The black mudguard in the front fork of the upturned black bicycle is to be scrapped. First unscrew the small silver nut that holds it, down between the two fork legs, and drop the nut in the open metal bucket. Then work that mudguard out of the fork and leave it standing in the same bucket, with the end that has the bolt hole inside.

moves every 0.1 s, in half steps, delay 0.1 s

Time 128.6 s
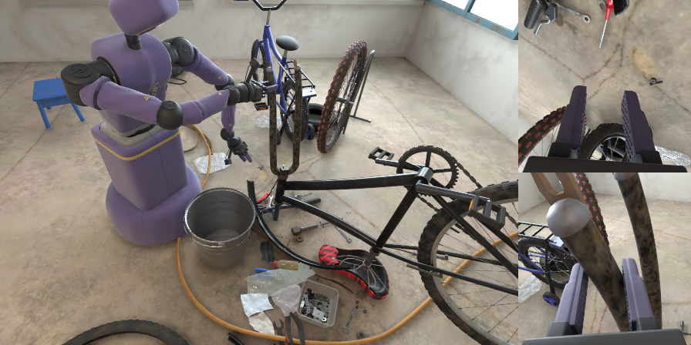C543 R516620494578509563563499422029e438611426 L493732517550587503427540555030e467635525

R508480485507508504500
R505478482
R504480484 L498496501
R501484489504504501500
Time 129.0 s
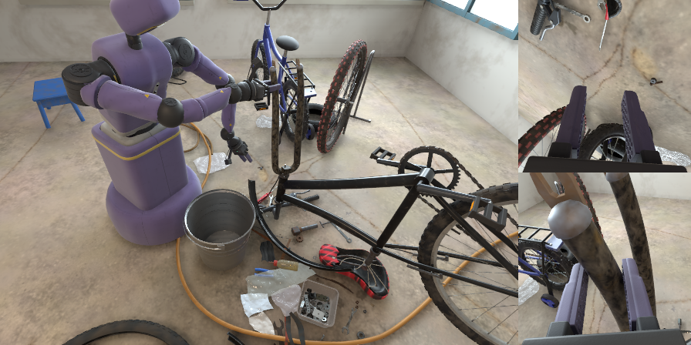C543 R518618492579509561561500421029e438609426 L493732517550587503427540555030e467635526

hold
hold
L498498501
R496488495
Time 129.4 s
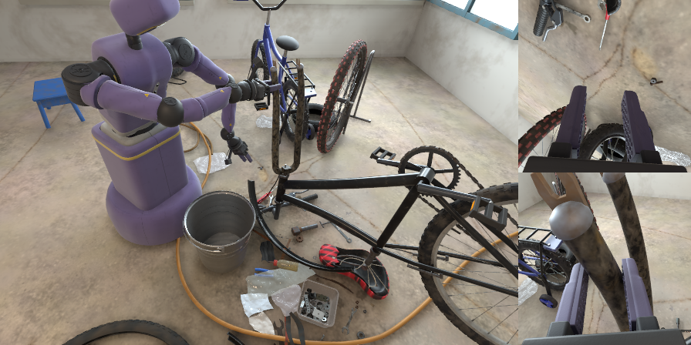C543 R518618492579510560560500420029e438609426 L493732517550587503427540555030e467635526

hold
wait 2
R500486492506502500500
R501482489507504502500
R503478487
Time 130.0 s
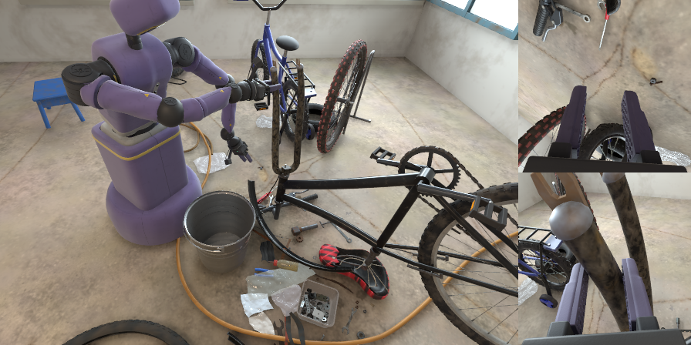C543 R518618492579510560560501420029e438609426 L493732517550587503427540555030e467635525

R505478486506506500500
R505478486506506500500
R503480487507504502500
R501482489
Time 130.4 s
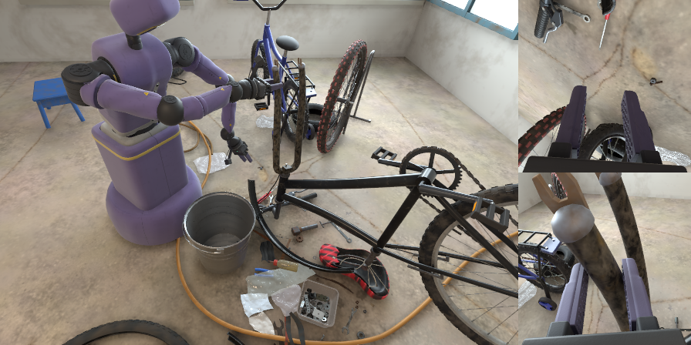C543 R519616491581510558558502419029e438607426 L493732517550587503427540555030e467635525

hold
R498486492
hold
hold
